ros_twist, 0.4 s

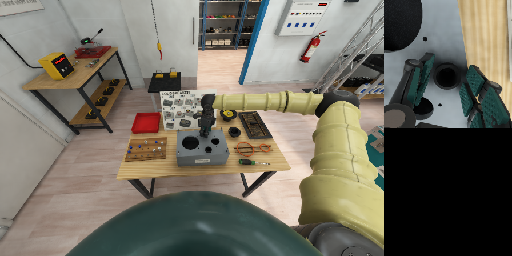R 656 -142 149, -1 0 -100, 86 -51 0, 50. Base. Head -5 48. Camera 129 -8 782, 67 -6 -74, -9 -100 0

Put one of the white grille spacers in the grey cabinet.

twist: {linear: {x: -0.001, y: -0.001, z: 0.027}, angular: {x: 0.00, y: 0.00, z: 0.00}}
gripper: {position: 0.050}
cmd_vel: {linear: {x: 0.000, y: 0.000}, angular: {z: 0.000}}
head: {pan: 0.00, tilt: 0.00}
